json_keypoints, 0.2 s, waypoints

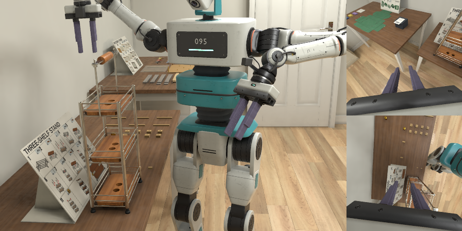R 306 -407 524, 0 1 -100, -34 94 1, 44. L 472 233 322, 57 -30 -76, -46 -89 0, 32. Base. Camera 1500 556 729, -85 -43 -31, -44 90 -4
{"right": {"points": [306.0, -407.5, 644.4, 317.0, -436.9, 524.2, 295.3, -376.4, 524.6]}, "left": {"points": [403.0, 268.9, 413.5, 459.7, 210.0, 321.8, 483.6, 256.6, 321.7]}, "base": [0.0, 0.0, 0.000]}

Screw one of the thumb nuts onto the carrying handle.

{"right": {"points": [287.8, -429.3, 602.4, 298.6, -459.6, 482.4, 276.9, -399.0, 482.4]}, "left": {"points": [402.9, 268.5, 413.3, 459.6, 209.8, 321.5, 483.6, 256.4, 321.5]}}
